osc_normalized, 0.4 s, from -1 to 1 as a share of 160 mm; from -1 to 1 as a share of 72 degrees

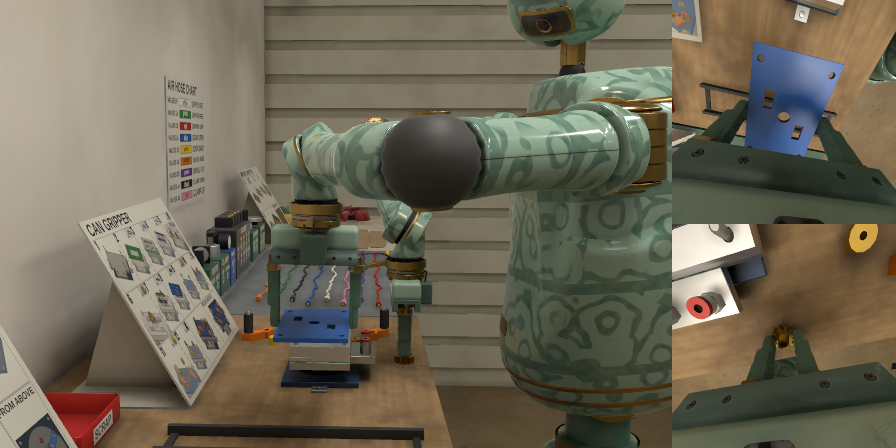R 304 -90 28, 0 0 -100, 3 -100 0, 25. L 427 200 148, 1 1 -100, -100 -4 -2, 92. Base. Camera 324 1140 384, 8 -99 -12, -100 -8 0

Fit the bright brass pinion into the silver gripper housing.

[0.000, 0.005, -0.004, 0.005, -0.004, 0.000, 1.00, 0.000, 0.000, 0.000, 0.000, 0.000, 0.000, -0.48, 0.000, 0.000, 0.000]
